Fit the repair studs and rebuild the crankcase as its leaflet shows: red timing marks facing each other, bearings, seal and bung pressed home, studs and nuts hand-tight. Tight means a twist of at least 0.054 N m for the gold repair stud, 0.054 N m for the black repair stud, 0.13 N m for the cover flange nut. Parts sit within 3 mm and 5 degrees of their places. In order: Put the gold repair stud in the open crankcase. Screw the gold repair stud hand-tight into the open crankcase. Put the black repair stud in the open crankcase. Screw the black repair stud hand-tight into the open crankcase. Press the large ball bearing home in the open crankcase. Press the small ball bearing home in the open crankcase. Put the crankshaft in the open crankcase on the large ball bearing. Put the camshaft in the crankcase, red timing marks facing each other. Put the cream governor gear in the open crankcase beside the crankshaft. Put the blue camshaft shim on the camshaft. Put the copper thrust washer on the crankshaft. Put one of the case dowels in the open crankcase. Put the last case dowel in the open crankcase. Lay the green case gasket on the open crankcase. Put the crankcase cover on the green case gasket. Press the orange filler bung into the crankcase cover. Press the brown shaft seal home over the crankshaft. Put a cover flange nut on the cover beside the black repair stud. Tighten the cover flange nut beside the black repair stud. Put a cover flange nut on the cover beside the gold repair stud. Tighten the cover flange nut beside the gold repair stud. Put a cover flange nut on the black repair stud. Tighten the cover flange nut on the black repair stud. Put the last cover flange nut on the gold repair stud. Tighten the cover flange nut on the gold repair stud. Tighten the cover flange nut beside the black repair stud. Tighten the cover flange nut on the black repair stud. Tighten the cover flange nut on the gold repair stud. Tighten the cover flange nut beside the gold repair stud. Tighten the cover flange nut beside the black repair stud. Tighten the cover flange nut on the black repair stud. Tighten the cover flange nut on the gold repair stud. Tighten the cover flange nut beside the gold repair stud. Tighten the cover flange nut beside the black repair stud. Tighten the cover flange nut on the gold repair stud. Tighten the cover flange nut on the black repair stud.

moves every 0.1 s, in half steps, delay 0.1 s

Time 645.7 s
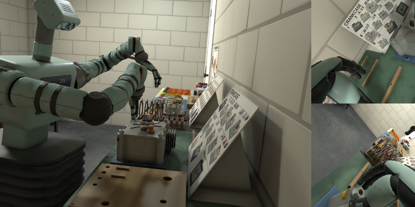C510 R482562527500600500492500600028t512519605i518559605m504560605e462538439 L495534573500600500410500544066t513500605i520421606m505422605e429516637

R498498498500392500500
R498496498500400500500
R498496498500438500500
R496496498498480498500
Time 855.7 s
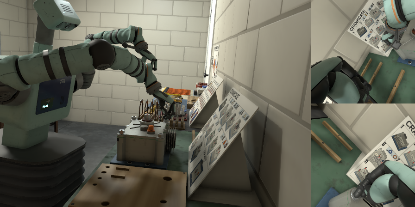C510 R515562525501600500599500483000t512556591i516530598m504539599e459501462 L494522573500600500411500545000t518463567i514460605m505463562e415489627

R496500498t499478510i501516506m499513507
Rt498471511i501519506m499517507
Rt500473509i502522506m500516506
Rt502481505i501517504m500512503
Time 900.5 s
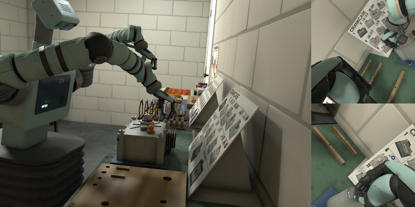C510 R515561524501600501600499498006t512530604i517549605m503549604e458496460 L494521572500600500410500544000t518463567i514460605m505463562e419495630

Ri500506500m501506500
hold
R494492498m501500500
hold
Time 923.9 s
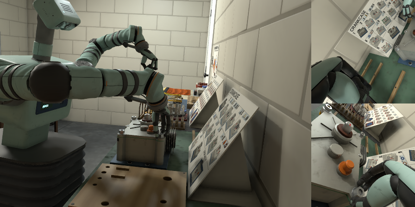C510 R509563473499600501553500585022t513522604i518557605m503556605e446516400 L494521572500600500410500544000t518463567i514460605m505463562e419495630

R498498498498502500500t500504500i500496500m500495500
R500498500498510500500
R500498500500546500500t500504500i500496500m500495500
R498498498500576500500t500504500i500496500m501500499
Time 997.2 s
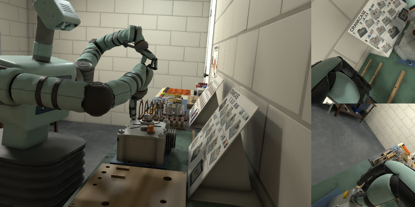C510 R481563527499600500481500598014t513527606i518557605m503550607e463531438 L494521572500600500410500544000t518463567i514460605m505463562e419495630

Rt502532487
Rt501529488
Rt500526489
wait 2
R500500502500512500500
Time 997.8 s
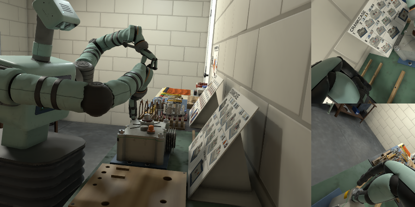C510 R481563527499600500480500598012t512529606i518557605m500551608e463530438 L494521572500600500410500544000t518463567i514460605m505463562e419495630

R500500502500522500500
R500500502498524500500
R496500504498520500500
R492498507500512500500t497503497
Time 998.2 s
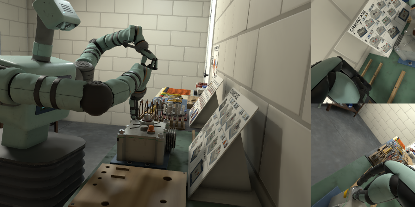C510 R482563527499600500493500600006t513534605i518557605m500546606e463529436 L495521572500600500410500544000t518463567i514460605m505463562e419495630

Rt497505496
R494498504500502500500t498507494
Rt499513493
Rt500520491
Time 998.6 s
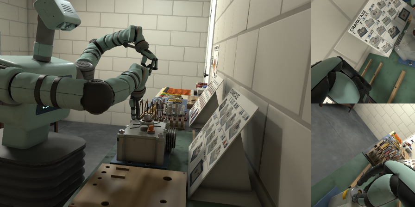C510 R482563527499600500499500600010t512528605i518557605m501544605e463528435 L495521573500600500410500544000t518463567i514460605m505463562e419495630

Rt500524491
R492498501500508500500
R492498503500518500500
R492498505500522500500
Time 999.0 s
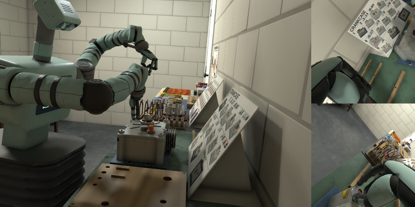C510 R482563527500600500501500600010t512529604i518557605m500546606e463528435 L495521572500600500410500545000t518463567i514460605m505463562e419495630

R494498504500522500500
hold
R494498502500504500500
Rt503523490
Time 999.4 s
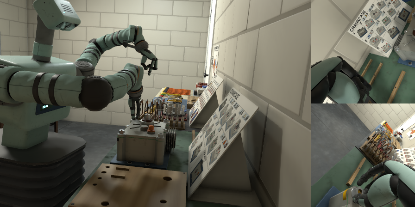C510 R482563527500600500515500599011t510528604i518557605m500546606e463526434 L494521572500600500410500544000t518463567i514460605m505463562e419495630

Rm504488494
R494500504500502502500
R494498504500510502500e500504504
R490498505500518500500
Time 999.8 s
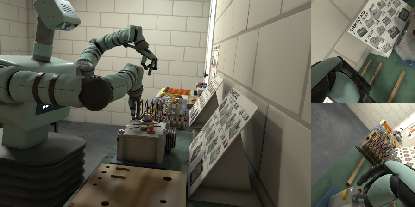C510 R483563527500600500517500599011t511528604i518557605m502547606e463525433 L495521572500600500410500544000t518463567i514460605m505463562e419495630

R488498505500520500500
R488498505500520502500
R490498505500512502500
hold
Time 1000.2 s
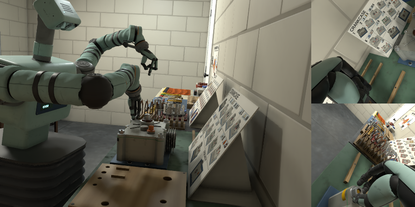C510 R483563527500600500531500595011t510528604i518557605m503547606e462524433 L495521572500600500410500544000t518463567i514460605m505463562e419495630

hold
R490500505500510500500
R490500507500520500500
R490500507500522502500
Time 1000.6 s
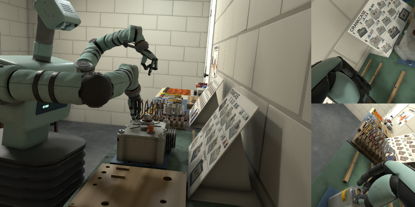C510 R483563527500600501536500593012t510528604i518557605m503547606e462523433 L495521572500600500410500544000t518463567i514460605m505463562e419495630

R490498507500520502500
R490498505500512502500
Rt506523490
hold
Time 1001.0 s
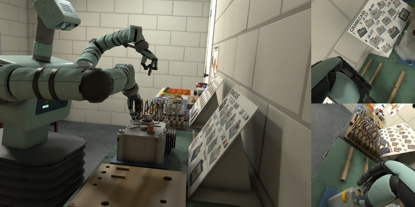C510 R482563527500600501548500588012t507528604i518557605m503548606e462520434 L495521572500600500410500544000t518463567i514460605m505463562e419495630

R490500505500500500500t507523491
hold
hold
Rt505518494m501490495
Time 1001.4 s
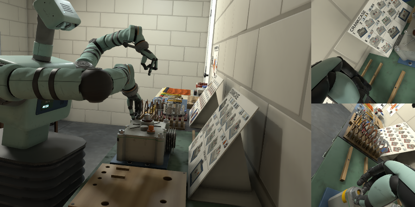C510 R482563527500600501549499587012t507528604i518557605m503548606e462520434 L495521572500600500410500544000t518463567i514460605m505463562e419495630

R490498505t502506499m500496499
R490498505498500502500t500499500i500501500m500501500
Ri500502500
R492498503t501499499i500503500m500502500
Rt501499499i500503500m500503500
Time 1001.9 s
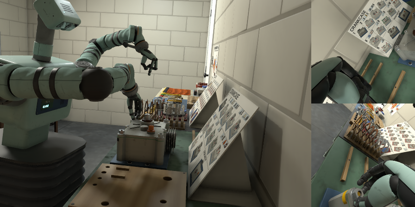C510 R482563528500600500549500587017t506524604i518558605m503549606e463519434 L494521573500600500410500544000t518463567i514460605m505463562e419495630

Rt503496500i500506500m500507500
Rt505496500i500504500m500511499
Rt507496500i500501500m500509498
Rt504499500i500497500m500504499
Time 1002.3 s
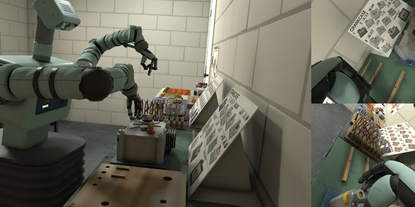C510 R482563528499600500549501587027t509520604i518563605m503558606e463520434 L494521573500600500410500544000t518463567i514460605m505463562e419495630

Ri500496500m500499500
Ri500496500
hold
hold
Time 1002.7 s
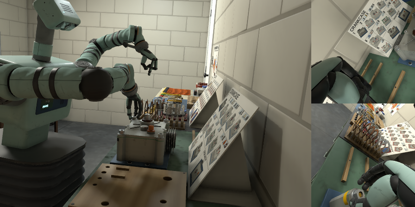C510 R482563528499600500549501587027t512520604i518559605m503559605e463520434 L494521572500600500410500544000t518463567i514460605m505463562e419495630

hold
R498498498500536500500t501501500i500498500m500499500
R498498498500568500500t501509499i499494499m500496499
R498496500502548498500t500501500i500498500m500499500
R498496500502516498500t501509498i500494498m500496499
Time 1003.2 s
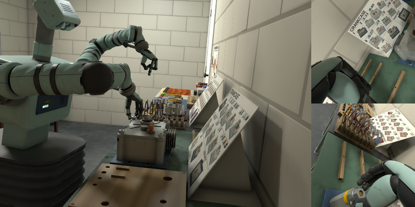C510 R482563528499600500569501572023t513522604i518557605m503557605e463514437 L495521572500600500410500544000t518463567i514460605m505463562e419495630

Rt500497500i500502500m500501500
Rt500497501
Ri500504501
hold
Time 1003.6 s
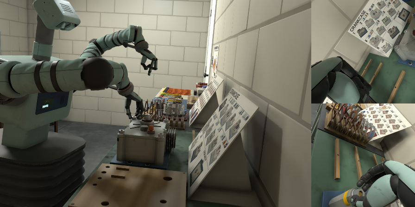C510 R482563528500600501574500567019t513524604i518555605m503556605e462513437 L494521572500600500410500544000t518463567i514460605m505463562e419495630

hold
R494496500
hold
hold
